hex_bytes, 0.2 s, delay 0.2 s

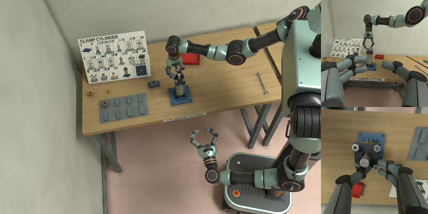R -28 1277 1052, 0 100 0, -97 0 -24, 14, tips 0 -16 146, 12 15 147, -12 15 146. L 92 1237 662, -16 -11 98, 99 0 16, 29, tips 0 24 129, 12 -23 131, -12 -23 131. Base. Camera 2317, -7 84 54, 100 9 0

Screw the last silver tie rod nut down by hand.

7F98008067FF803403E2C800800800800800800800800800800800800800800800C52800800800800800800800800800800800800
